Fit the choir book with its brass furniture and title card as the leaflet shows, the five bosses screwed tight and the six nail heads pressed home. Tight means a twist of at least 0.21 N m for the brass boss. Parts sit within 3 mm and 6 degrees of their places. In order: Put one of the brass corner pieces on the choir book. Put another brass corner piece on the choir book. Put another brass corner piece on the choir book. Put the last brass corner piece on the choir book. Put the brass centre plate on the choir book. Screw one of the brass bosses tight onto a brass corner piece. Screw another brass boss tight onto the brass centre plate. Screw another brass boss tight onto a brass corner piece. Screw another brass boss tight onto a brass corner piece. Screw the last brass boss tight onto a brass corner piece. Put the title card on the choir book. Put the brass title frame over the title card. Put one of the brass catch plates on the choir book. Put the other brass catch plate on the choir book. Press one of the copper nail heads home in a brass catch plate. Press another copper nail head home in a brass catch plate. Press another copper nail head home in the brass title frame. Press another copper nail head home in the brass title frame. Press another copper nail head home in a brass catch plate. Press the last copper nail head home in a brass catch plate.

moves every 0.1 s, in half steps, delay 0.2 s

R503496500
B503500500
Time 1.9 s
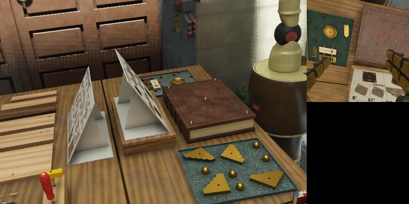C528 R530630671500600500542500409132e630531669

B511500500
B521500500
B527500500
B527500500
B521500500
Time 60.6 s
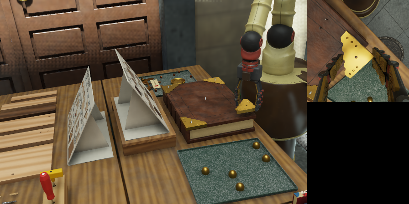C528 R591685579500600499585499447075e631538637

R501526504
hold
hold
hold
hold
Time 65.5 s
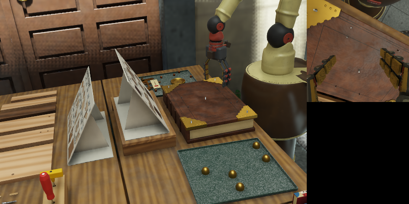C528 R560679640501600498561498420109e630534659

R448500601504518502500
R447500603504520502500
R448500604503520500500
R448498604503518500500
R447498603504518502500
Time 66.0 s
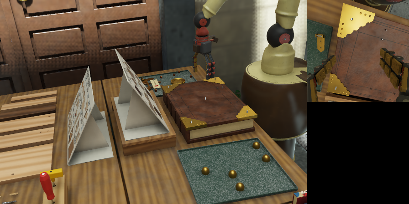C528 R548679663500600498548499412109e621536664

R445498604504518502500
R445498604503520500500
R447506603503520500500
R451516602504518502500
R454522602504516502500
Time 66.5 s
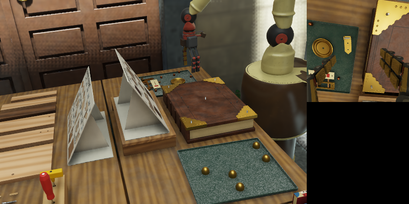C528 R533679691501600498531498405109e608540674

R454524599503514503500
R461530591501510502500
R469538576
R482544551
R492546525
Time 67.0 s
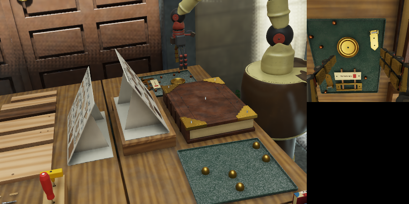C528 R523686713500600498522498402109e595549686

R499530508
R501512502
hold
hold
hold
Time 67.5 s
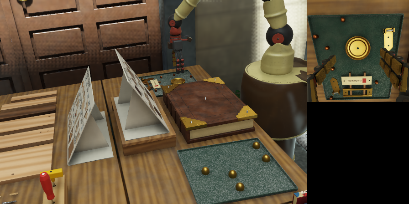C528 R521694718500600499522499402109e591552688

hold
R502498496
hold
hold
hold
R503520500500500500503
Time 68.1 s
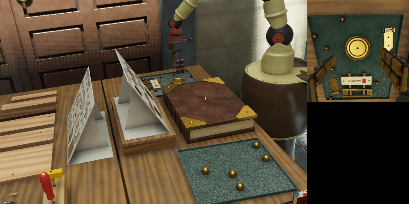C528 R521694718500600499522499402109e591552688

R502544499500500500496
R503560500
R500558500501500502495
R503558500501500502504
R504552499
R504532499
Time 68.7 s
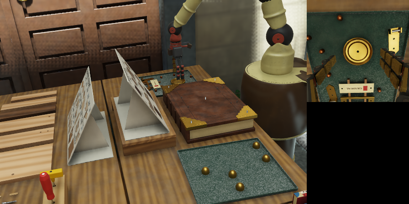C528 R521706718500600500522499402105e584560691

R502510499
hold
hold
hold
hold
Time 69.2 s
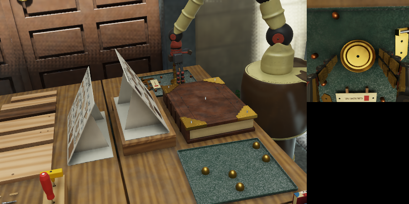C528 R521713718500600500522500402104e582562692

R503496500500500500477
hold
hold
hold
hold
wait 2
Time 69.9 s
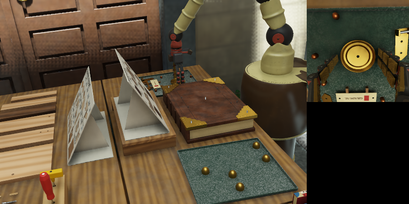C528 R521713718500600500522500402094e582562692

hold
hold
R502496499500500500494
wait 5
R503474500
R503448500
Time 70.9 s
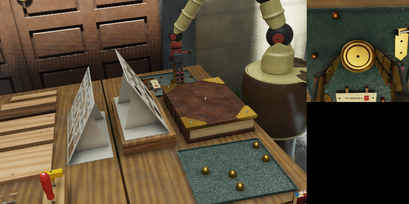C528 R521713718500600500522500402087e582562692

R502418499
R505406496
R502398496
R502398493
R507408477
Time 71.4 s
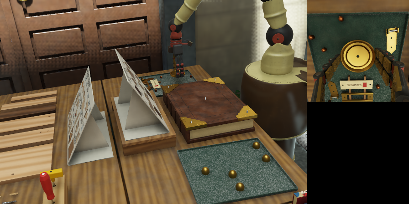C528 R521694718499600500522500402087e591552688

R515424455
R523454433
R527480416
R528496408
R528498405
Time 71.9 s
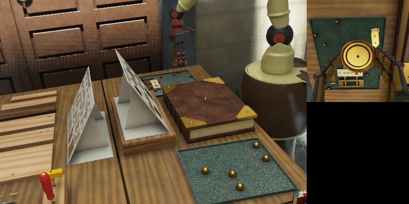C528 R524680706500600500522500402087e602544679

R531500405
R533500404
R533498404
R533496404
R531498405
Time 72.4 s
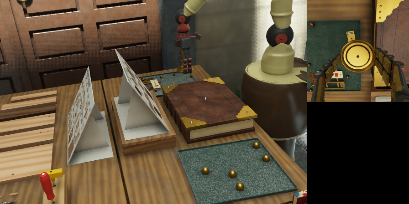C528 R531680681500600501522501402087e608540669

R531500405
R528500405
R528498405
R528496405
R528496408
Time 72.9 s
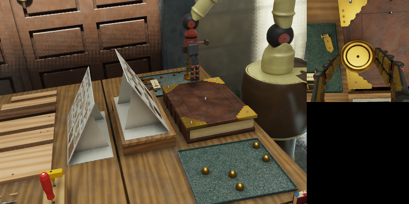C528 R538681657500600501522501402087e614538661

R528498410
R529498412
R529498409
R529498409
R526506417
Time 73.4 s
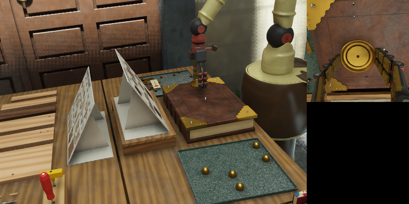C528 R545681634500600501522501402087e617538654

R521516431
R513530459
R506538485
R501528502
hold
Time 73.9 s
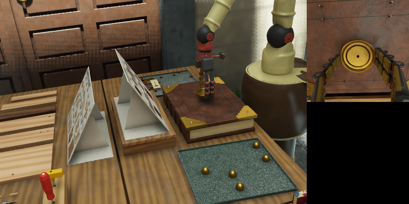C528 R550688619500600500522500402087e614540648

hold
hold
hold
hold
hold
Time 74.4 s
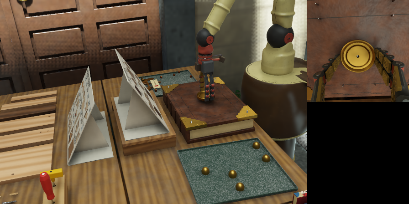C528 R550689619500600500522500402087e613541648

R498496504
hold
hold
hold
R503498503
